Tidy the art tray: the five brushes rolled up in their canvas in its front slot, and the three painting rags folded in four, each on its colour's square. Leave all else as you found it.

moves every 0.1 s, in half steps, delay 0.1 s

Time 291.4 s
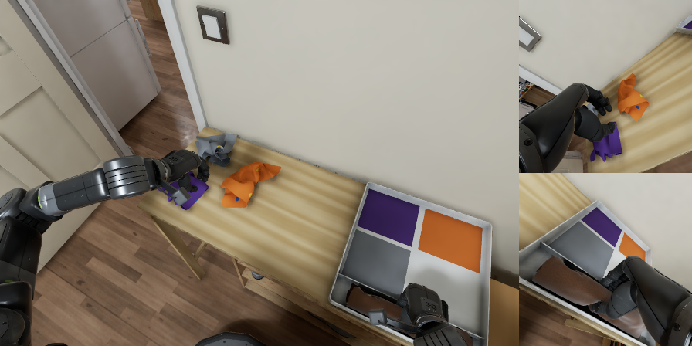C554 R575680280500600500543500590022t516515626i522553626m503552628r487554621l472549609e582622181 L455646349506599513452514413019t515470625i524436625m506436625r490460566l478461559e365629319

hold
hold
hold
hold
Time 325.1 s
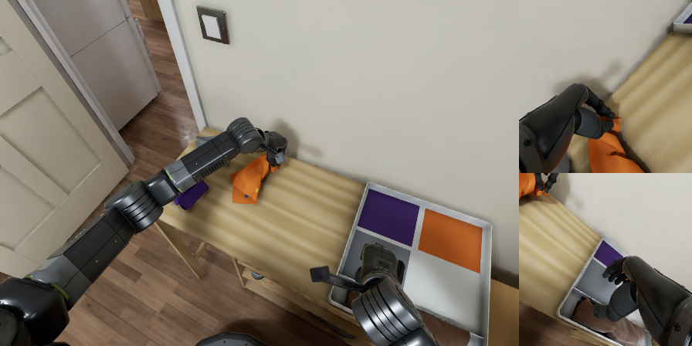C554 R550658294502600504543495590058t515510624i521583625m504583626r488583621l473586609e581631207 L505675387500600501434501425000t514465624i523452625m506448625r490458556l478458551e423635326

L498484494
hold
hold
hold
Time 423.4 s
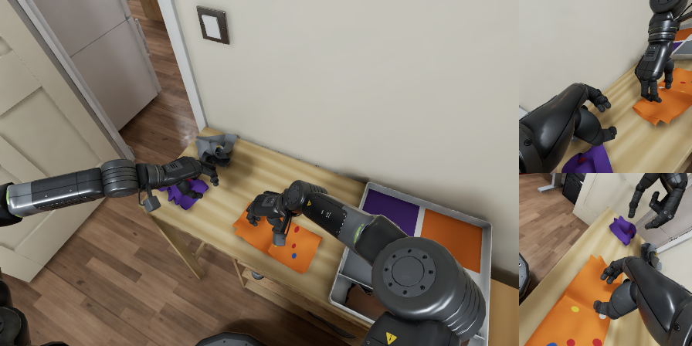C554 R495680336502600499412502547043t515518625i524576625m506576625r490540565l478539559e546589270 L456657352534594507428531438037t515479624i524428626m506427625r490459566l479461560e347615309

R453494528e468526522 L462484514502514495500
R457506522e471530519 L465486515502510495500
R466514517500502500500e478536514 L471488513503508497500
R477516513 L477488508503508497500
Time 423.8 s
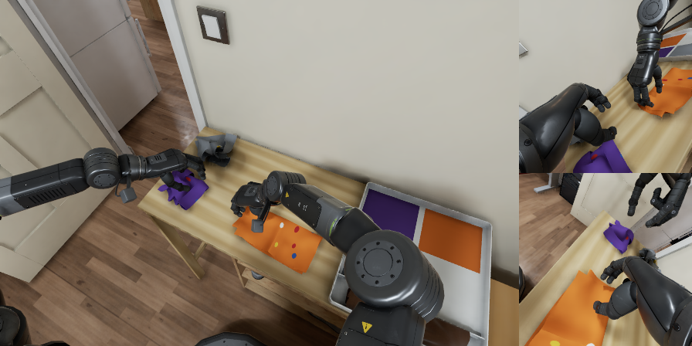C554 R484679342502600499412502547043t515518625i524576625m506577625r490540566l478539559e539594274 L447654356539592506424536445037t515479624i524428626m506427625r490459566l479461560e342611304

R488510507 L486490503
R496506499 L495496498502502499500
R499500498
L503498497
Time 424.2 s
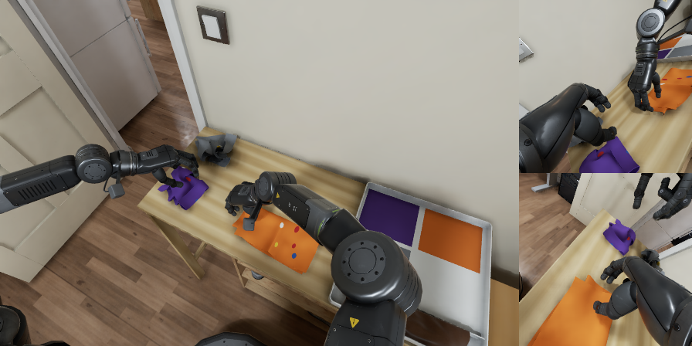C554 R481682344502600498412502548043t515518625i524576625m506577625r490540566l478539559e536598276 L444653358540591507423538449037t515479624i524428626m506427625r490459566l479461560e341609302

hold
hold
R499504498
R501512497502500499500e502516499
R501516497e503526501
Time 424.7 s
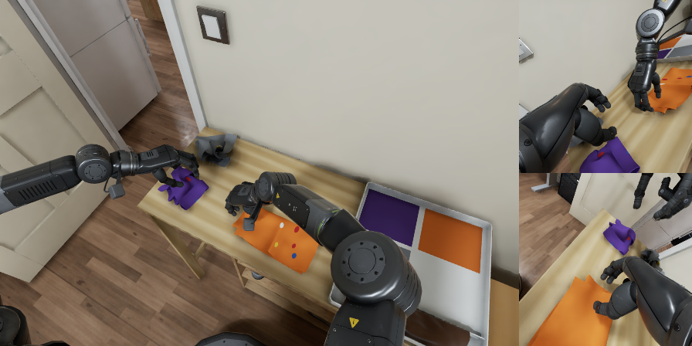C554 R480683344502600499412502548043t515518625i524576625m506577625r490540566l478539559e536599276 L444653358540591507423538449037t515479624i524428626m506427625r490459566l479461560e341609302

R502516499e500522500
Re497516503
R501502497
hold
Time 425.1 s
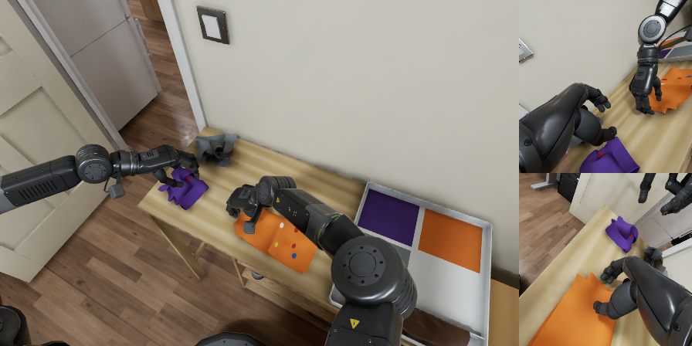C554 R481686345502600499412502548043t515518625i524576625m506577625r490540566l478539559e537603276 L444653358540591507423538449037t515479624i524428626m506427625r490459566l479461560e341609302

hold
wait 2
R499500498
hold
R501500497
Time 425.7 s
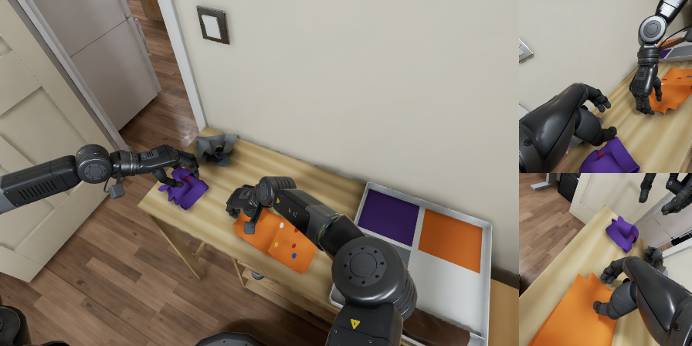C554 R481687345502600499412502548043t515518625i524576625m506577625r490540566l478539559e537604276 L444653358540591507423538449037t515479624i524428626m506427625r490459566l479461560e341609302

R501500497
hold
R501500497
R501500497
hold
Rt499500499
Rt500505499i500498500m500497500
R508500493t500506500i500495500m500495500
R515500488t500504500
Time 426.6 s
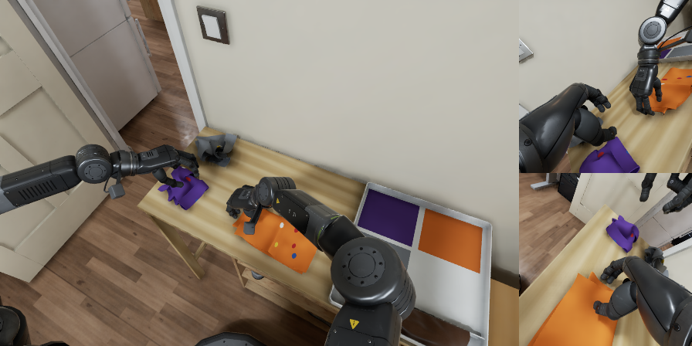C554 R481687345502600499412502548043t515518624i524576625m506576625r490540566l478539559e537604276 L444653358540591507423538449037t515479624i524428626m506427625r490459566l479461560e341609302

R519500487t500503500i500495500m500495500
R519500489t500503500i500495500m500495500
R516500490m500495500
R514500491i500495500m500495500
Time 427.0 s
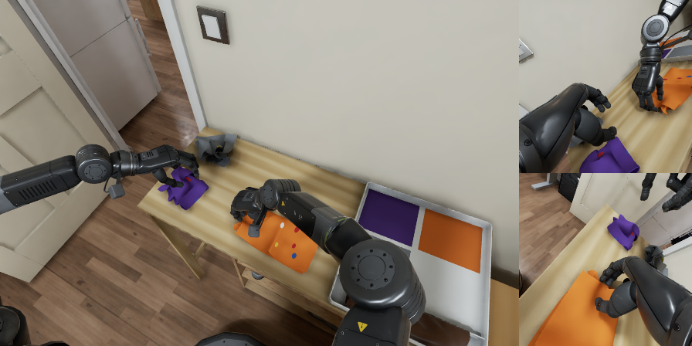C554 R484687343502600499412502548030t515525624i524570625m506570625r490540566l478539559e540603274 L444653358540591507423538449037t515479624i524428626m506427625r490459566l479461560e341609302

R511500494t500502500i499495500m500495500
R505500496t500502500i500495500m500495500
Rt500503501i500495500m500495500
Ri500495500m500494500
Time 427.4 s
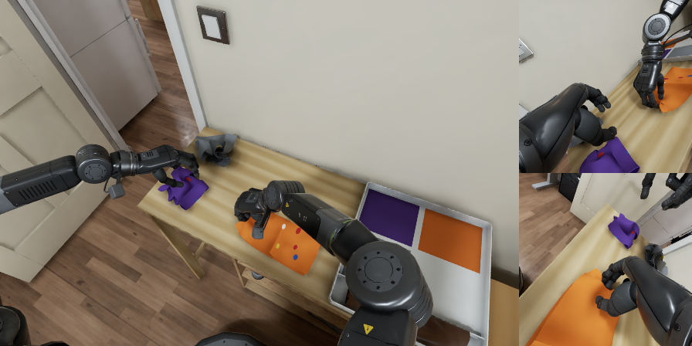C554 R485687342502600499412502548022t515528624i524564625m506564626r490540566l478539559e541603274 L444653358540591507423538449037t515479624i524428626m506427625r490459566l479461560e341609302

Rt500504500i500495500m500494500
Rt500506500i500495500m500494500
Rt500507500i500495500m500494500
Ri500494500m500494499
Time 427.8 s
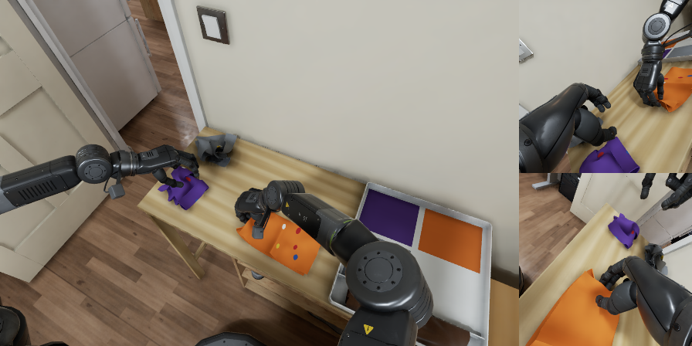C554 R486687342502600499412502548014t515530625i524559626m506558626r490540566l478539559e541603274 L444653358540591507423538449037t515479624i524428626m506427625r490459566l479461560e341609302

Rt500508499i500494500m500493499
Rt500508499i500494499m500494499
Rt500508499i499493499m500495500
Rt501504499i499497499m500499499
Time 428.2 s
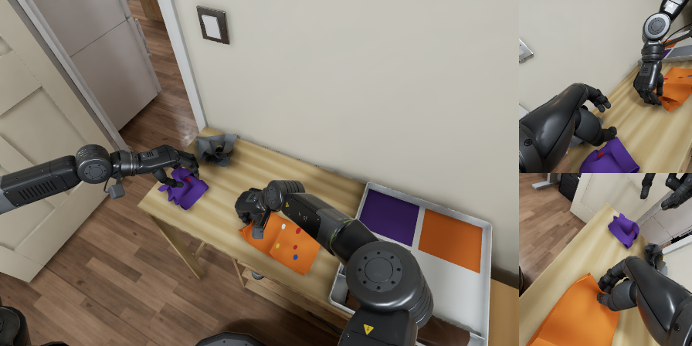C554 R486687342502600499412502548002t514534625i525553626m506551626r490540566l478539559e541603274 L444653358540591507423538449037t515479624i524428626m506427625r490459566l479461560e341609302

Rt501511497i498495499m500496498r500501499l501500499
Rt502517494i498492497m499493496r500500497l501500497
Rt502520494i497491497m499491496
Rr500500497
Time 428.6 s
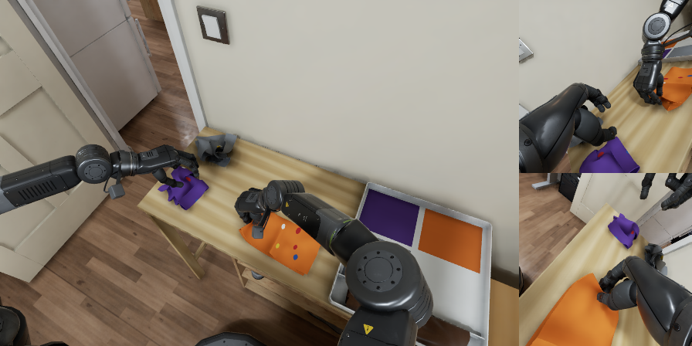C554 R485687342502600499412502548000t515536625i524550626m506550625r490540565l479539558e541603274 L444653358540591507423538449037t515479624i524428626m506427625r490459566l479461560e341609302

Rr500500497l501501498
Ri498492497l501501498
Ri498491497r500500497l501501498
Rr500501497l500500498
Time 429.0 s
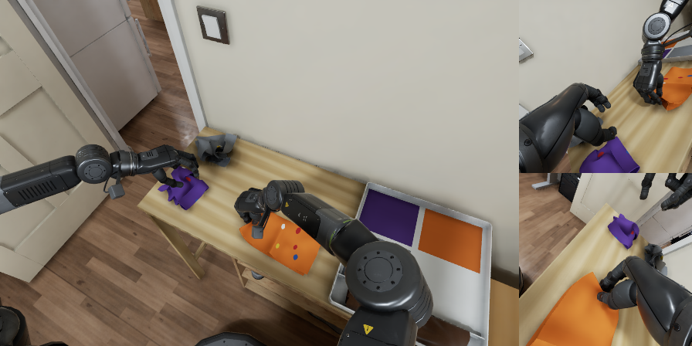C554 R485687342502600499412502548000t514536625i523550626m506550626r490540561l479540555e541603274 L444653358540591507423538449037t515479624i524428626m506427625r490459566l479461560e341609302

Rl500500498
Rr500501497l500500498
Rl500501498 L501498497
Rr500501498
Rr500501499l500501499
Rr500502499
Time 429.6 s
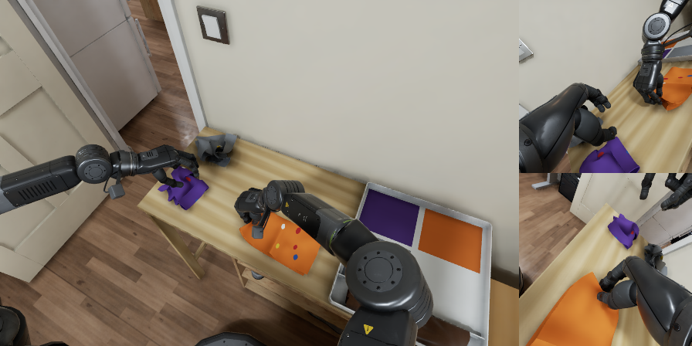C554 R485687342502600499412502548000t515536625i524550626m506550626r490541556l478541551e541603274 L444653358540591507423538449037t515479624i524428626m506427625r490459566l479461560e341609302

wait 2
R502496495
R502486495
R504474494
R508466493
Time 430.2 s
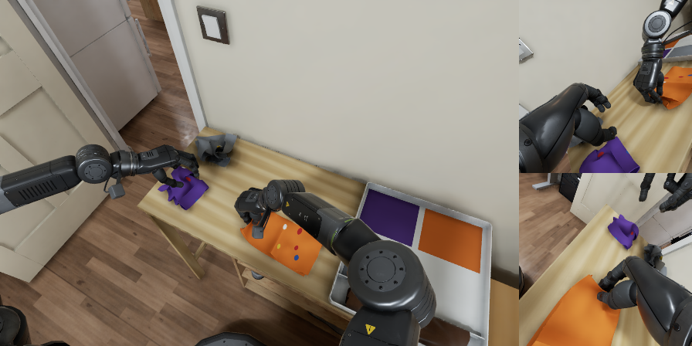C554 R486685342502600499412502548000t515536625i524550626m506550626r490543556l478542551e542602273 L444653358540591507423538449037t515479624i524428626m506427625r490459566l479461560e341609302

R511466490
R515468488499500503500
R517470488
R519472489501500502500
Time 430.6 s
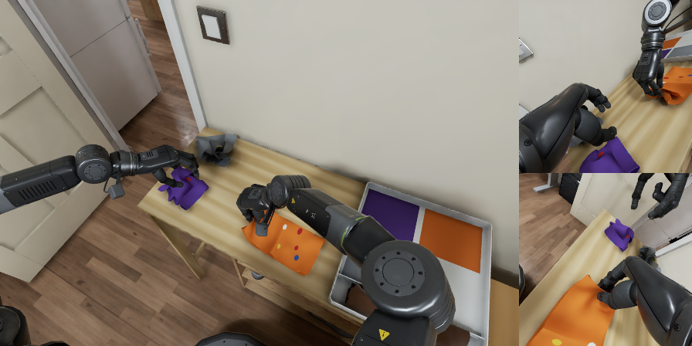C554 R488679340501600499412502548000t515536625i524550626m506550626r490543556l478542551e545597271 L444653358540591507423538449037t515479624i524428626m506427625r490459566l479461560e341609302

R517472489
R516476490501500502500
R509482490
R508486493
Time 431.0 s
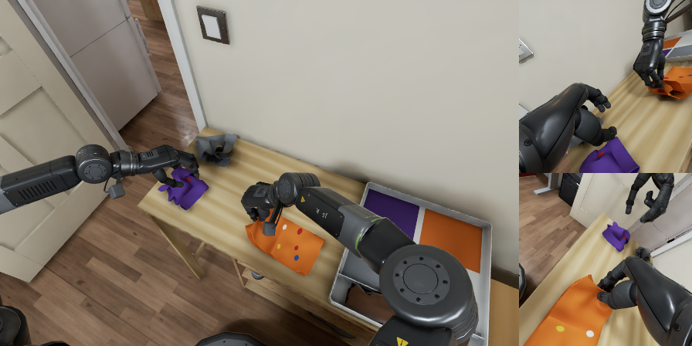C554 R491674338500600500412500548000t515536625i524550626m506550626r490543556l478542551e549593268 L444653358540591507423538449037t515479624i524428626m506427625r490459566l479461560e341609302

R505492496
hold
hold
hold
R511492490503500503500
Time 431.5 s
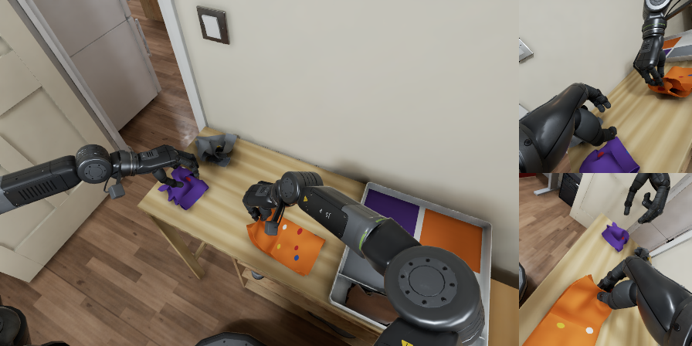C554 R492672338500600499412500548000t515536625i524550626m506550626r490543556l478542551e550592268 L444653358540591507423538449037t515479624i524428626m506427625r490459566l479461560e341609302

R522486484505500507500
R534482481505500509500
R537480478506500511500
R542482474507500512500
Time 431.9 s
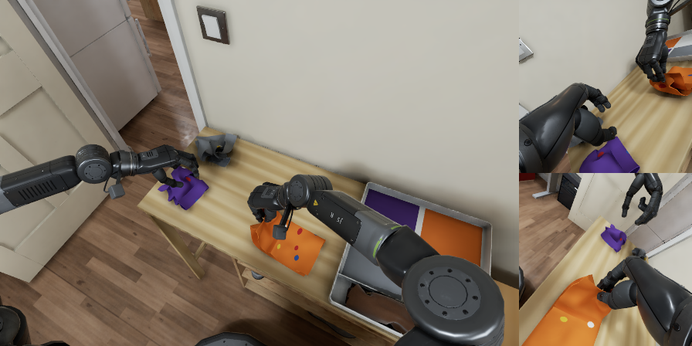C554 R496670336496600502412496548000t515536625i524550626m506550626r490543556l478542551e556592264 L444653358540591507423538449037t515479624i524428626m506427625r490459566l479461560e341609302

R545486471507500514500
R545494471508500516500
R545504471510500516500
R542510470511500517500
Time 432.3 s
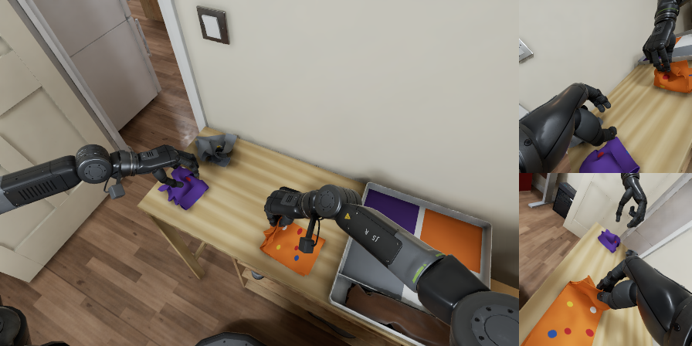C554 R505668331486599508414484548000t515536625i524550626m506550626r490543556l478542551e567597253 L444653358540591507423538449037t515479624i524428626m506427625r490459566l479461560e341609302

R543512472509500518500
R542518474509498520500
R540524475512500521500
R534528477512500521500
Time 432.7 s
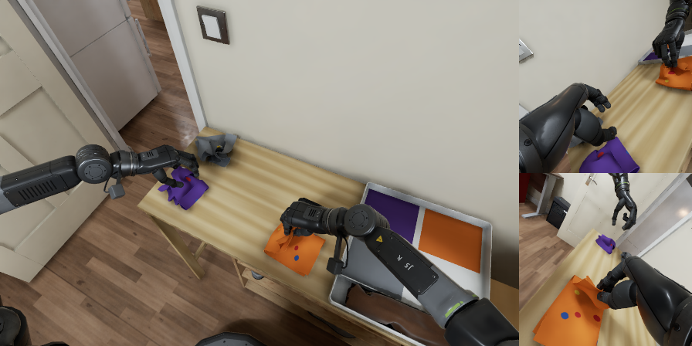C554 R514671325473595515417469545000t514536625i524550626m506550626r490543556l478542551e575608242 L444653358540591507423538449037t515479624i524428626m506427625r490459566l479461560e341609302

R530526478511500517500
R524520485507500514500
R516512490506500511500
R509506495
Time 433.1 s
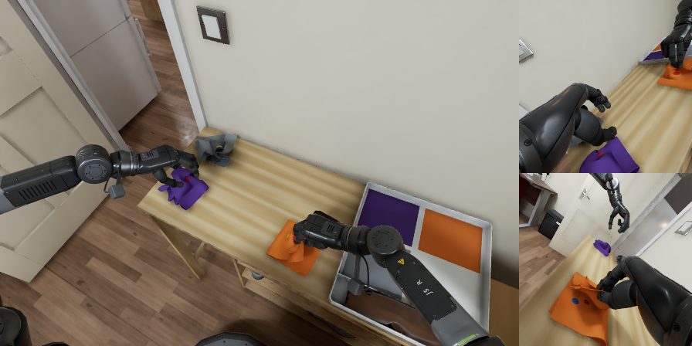C554 R520676322460589522422455543000t514536625i524550626m506550626r490543556l478542551e578620233 L444653358540591507423538449037t515479624i524428626m506427625r490459566l479461560e341609302

R503500497
hold
hold
R510506492503500508500
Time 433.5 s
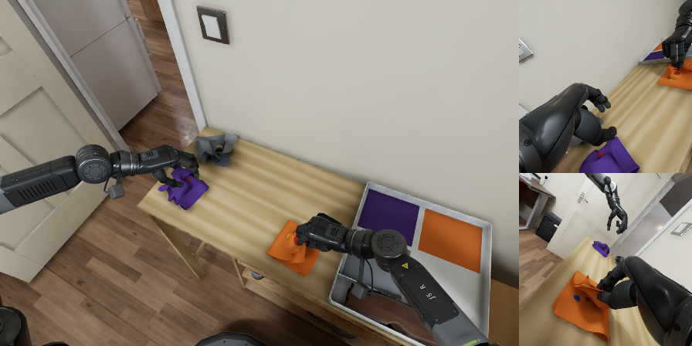C554 R521677321459588523423452542000t514536625i524550626m506550626r490543556l478542551e578622232 L444653358540591507423538449037t515479624i524428626m506427625r490459566l479461560e341609302

R519516487505500513500
R524520483507500514500
R520518484507500512500
R519520487506500511500
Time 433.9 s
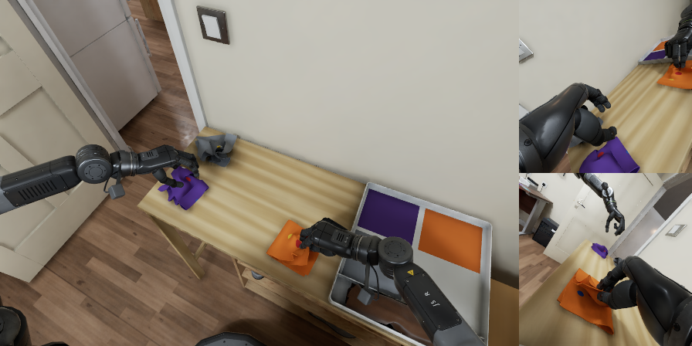C554 R523680319452584526426446540000t514536625i524550626m506550626r490543556l478542551e578627229 L444653358540591507423538449037t515479624i524428626m506427625r490459566l479461560e341609302

R517518488505500509500
R510510492
R505502496501500502500
R499498498
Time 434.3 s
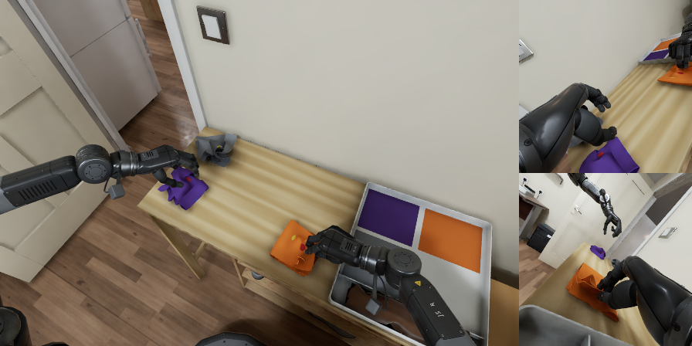C554 R527683317447580529430440539000t514536625i524550626m506550626r490543556l478542551e577632226 L444653358540591507423538449037t515479624i524428626m506427625r490459566l479461560e341609302

hold
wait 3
R504496499t502516494i499494497m499494496
R506494498t501504497i500505500m500505499r500499502l500500502
R505494496t501491499i501515501m500517500r500498507l501497505
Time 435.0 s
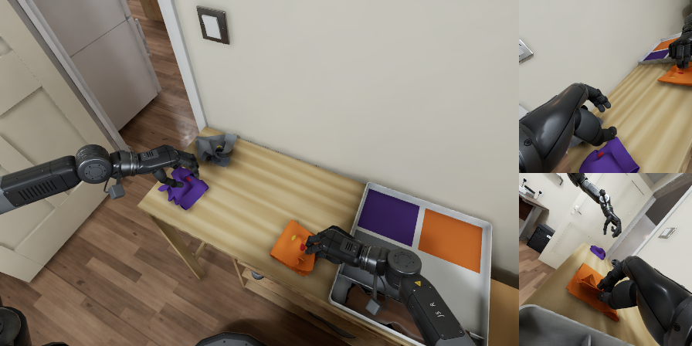C554 R527683317447580529430440539000t514536625i524550626m506550626r490543556l478542551e577632226 L444653358540591507423538449037t515479624i524428626m506427625r490459566l479461560e341609302

R505494496t500486500i501519500m500518500r500498506l501498505
R505492496t500484500i500517499m500517500l500499503
R505492496t500492500i499509499m500508500r500500502l500500502
Rr500500502l500500502
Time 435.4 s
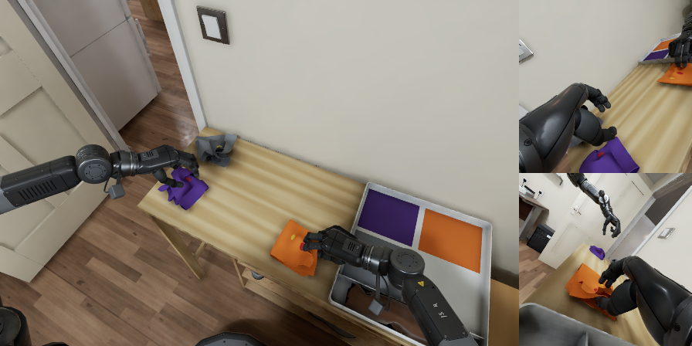C554 R528682317447580529430440539027t515525625i525568625m506568625r490541562l479539556e577631225 L444653358540591507423538449037t515479624i524428626m506427625r490459566l479461560e341609302

hold
Rr500500502l500500502
Rr500500502
R501496497
R506486494499500498500
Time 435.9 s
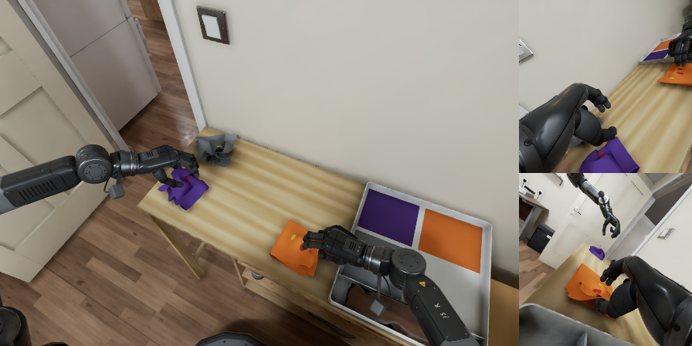C554 R528682317447580529430440539034t515522624i524571625m506571625r490540565l478539559e577631225 L444653358540591507423538449037t515479624i524428626m506427625r490459566l479461560e341609302

R513474489498500494500
R516460490495500487500
R508450497491500480500
R494450506487500475500
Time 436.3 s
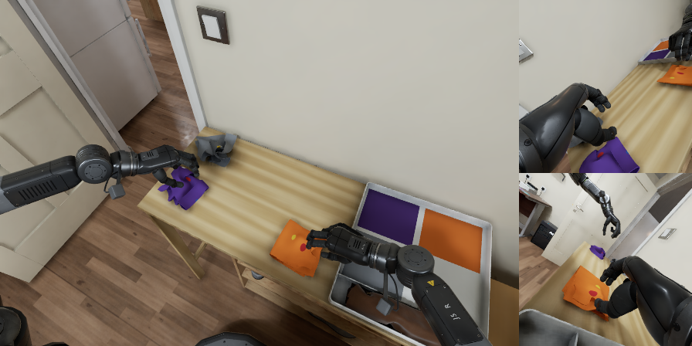C554 R531676315453584526426446540034t515522624i524571625m506571625r490541566l478539559e580626223 L444653358540591507423538449037t515479624i524428626m506427625r490459566l479461560e341609302

R481454511484500474500
R477458513487500475500
R479462512487500477500
R486470509489500483500
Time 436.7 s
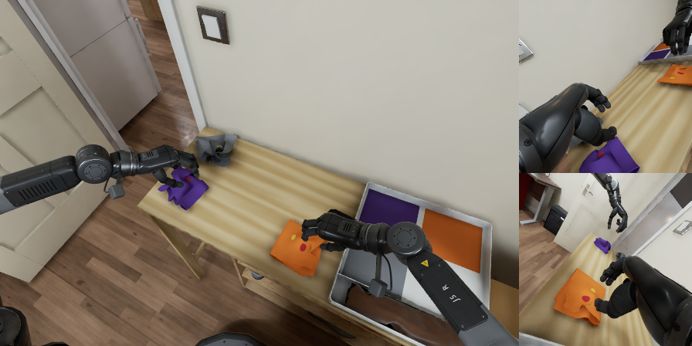C554 R528667318470594517418465545034t515522624i524571625m506571625r490541566l478539559e581612228 L444653358540591507423538449037t515479624i524428626m506427625r490459566l479461560e341609302

R491478505493500488500
hold
R499494498499500498500
hold
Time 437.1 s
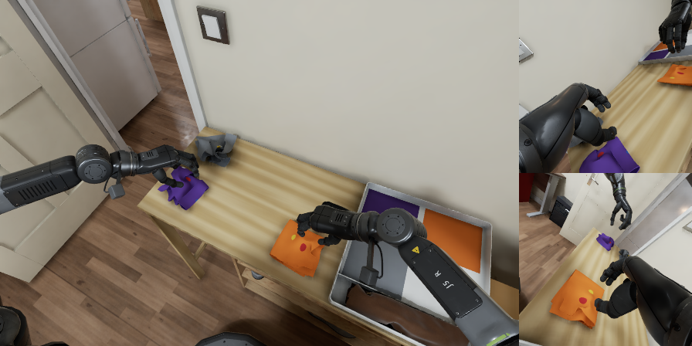C554 R526663319477596513415474546034t515522624i524571625m506571625r490541566l478539559e580604232 L444653358540591507423538449037t515479624i524428626m506427625r490459566l479461560e341609302

hold
R491506503498500494500t500497500i500503500m500503500
R478512510494502489500
R463518515490502484500
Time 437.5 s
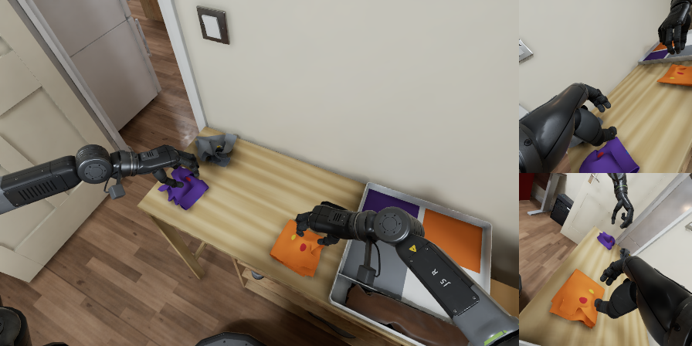C554 R525664319480597512415477547036t515521624i524572625m506573625r490541566l478539559e580604233 L444653358540591507423538449037t515479624i524428626m506427625r490459566l479461560e341609302

R456522520489504481500
R455522523488504479500
R455522523488504479500
R457524522489504481500
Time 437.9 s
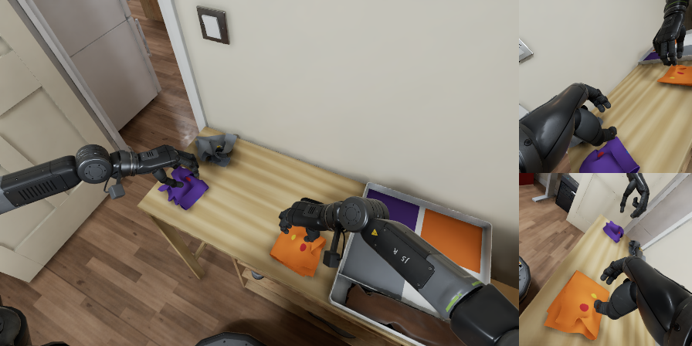C554 R516669324494600503414493550039t515520624i524574625m506574625r490541566l478539559e573597245 L444653358540591507423538449037t515479624i524428626m506427625r490459566l479461560e341609302

R461528521491504482500
R471536515493504488500
R479544507498504494500
R488546502
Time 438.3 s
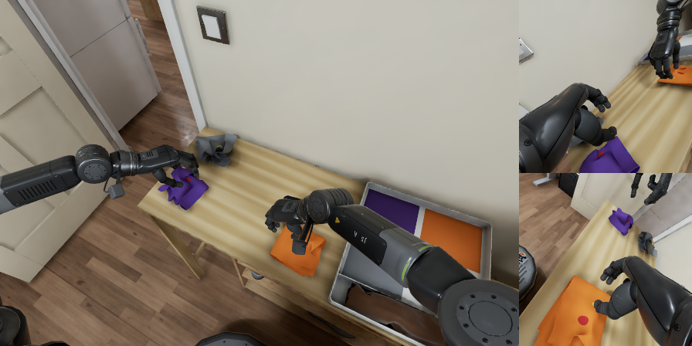C554 R509677328505600496416506553039t515520624i524574625m506574625r490541566l478539559e562593257 L444653358540591507423538449037t515479624i524428626m506427625r490459566l479461560e341609302

R494540500
R497532497500500500500
R499522496
hold
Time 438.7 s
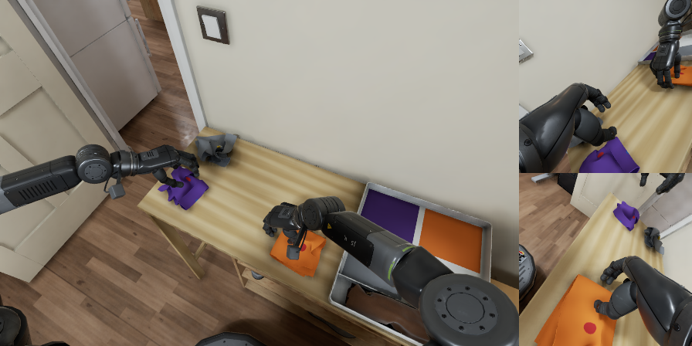C554 R507685328505600496416507554039t515520624i524574625m506574625r490541566l478539559e560598260 L444653358540591507423538449037t515479624i524428626m506427625r490459566l479461560e341609302

R501500497
hold
R501498497
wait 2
R501500497
hold
R501500497
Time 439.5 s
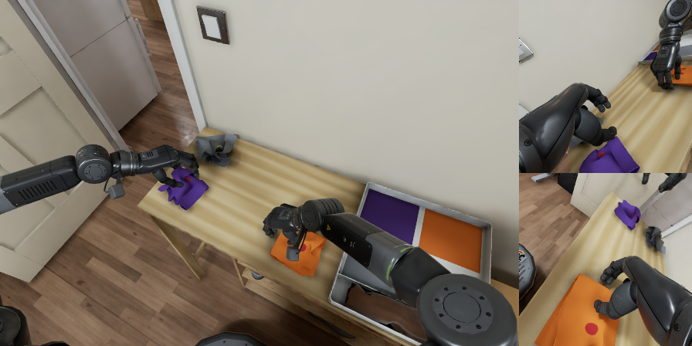C554 R507686328505600496416507554039t515520624i524574625m506574625r490541566l478539559e560599261 L444653358540591507423538449037t515479624i524428626m506427625r490459566l479461560e341609302

hold
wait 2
R501498497t500505500i500496500m500495500
R505498496
R506498494t500505500i500496500m500495500
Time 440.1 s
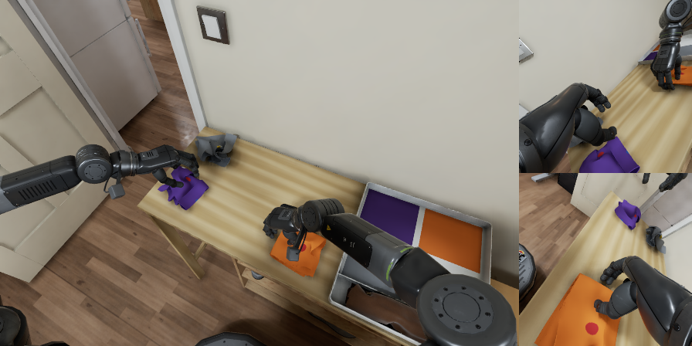C554 R507687328505600496416507554035t515522624i524572625m506572625r490541566l478539559e560599261 L444653358540591507423538449037t515479624i524428626m506427625r490459566l479461560e341609302

R506498494t500504500i500496500m500495500
R506498494t500504500i500496500m500495500
R504498494t500504500i500496500m500495500
R505498496t500504500i500496500m500495500
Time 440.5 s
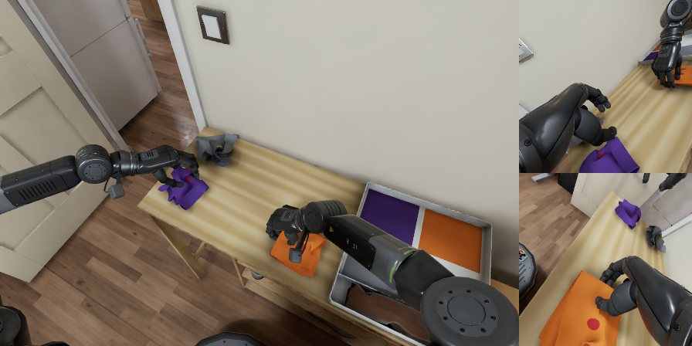C554 R509687327505600496416507554024t515527624i524567625m506566625r490541566l478539559e561599260 L444653358540591507423538449037t515479624i524428626m506427625r490459566l479461560e341609302

R505500496t500504500i500496500m500495500
R506500494t500504500i500496500m500495500
R506500494t500504500i500496500m500494500
R504502494t500504500i500496500m500494500
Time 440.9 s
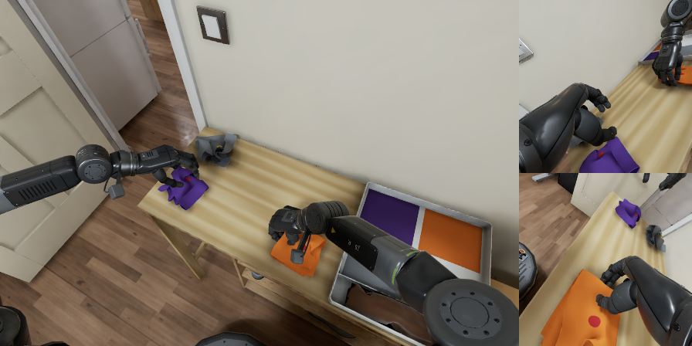C554 R510687327505600496416507554015t515531624i524562625m506560626r490541566l478539559e562599259 L444653358540591507423538449037t515479624i524428626m506427625r490459566l479461560e341609302

R504502494t500504500i500496500m500494499
R504500494t500505500i500495500m500493499
R505500496t500506500i500495500m500493499
R505500496t500507499i500494500m500493499
